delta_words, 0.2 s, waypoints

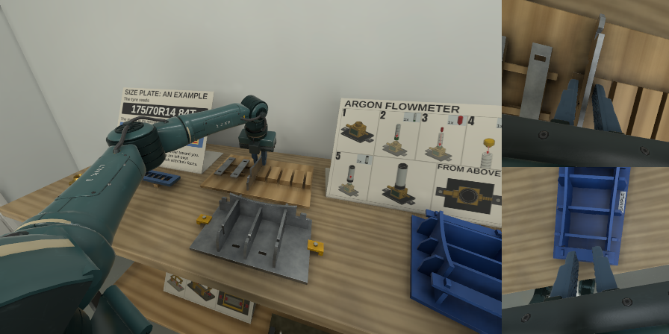R 378 191 166, 11 93 35, 95 0 -31, 20. L 32 312 622, 11 93 34, 95 0 -31, 20. Base. Head 34 28. Camera 366, 0 48 88, 100 0 0

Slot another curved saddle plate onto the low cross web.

R right 0 L down 2 tipaway 0 B500500500
